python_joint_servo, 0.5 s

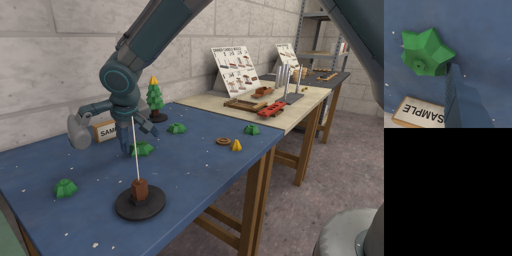R joints -27 34 97 -29 34 45, 636 233 827, 39 -10 -91, -5 99 -13, 84. Torso joints 30. Camera 66 435 1125, 73 -56 -38, -61 -79 1
arm.servo_j([-0.471, 0.589, 1.697, -0.508, 0.592, 0.783])
arm.gripper.move(0.084)
torso.move(0.030)

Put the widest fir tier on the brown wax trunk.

arm.servo_j([-0.465, 0.602, 1.699, -0.518, 0.577, 0.791])
arm.gripper.move(0.054)
